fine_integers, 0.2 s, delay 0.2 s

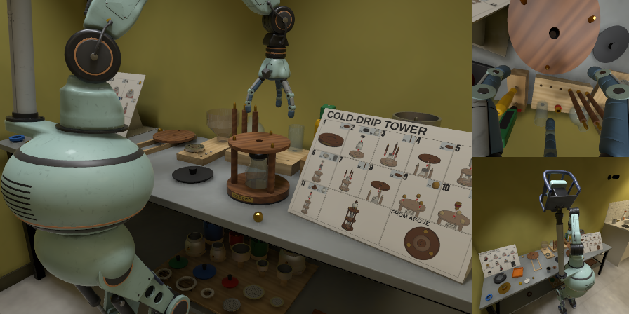R 398 -258 241, 1 3 -100, 31 95 3, 132, tips 0 -76 146, 63 36 147, -63 36 147. Base. Camera -582 -761 473, 79 51 -34, 54 -84 0
39849,-25837,24082,4948,30991,520,13150,0,-7630,14647,6296,3623,14664,-6267,3609,14652,0,0,0

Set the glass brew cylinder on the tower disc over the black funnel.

44018,-25734,24035,9048,29916,660,10329,0,-6316,14669,4904,2821,14663,-4912,2811,14651,-1,0,0
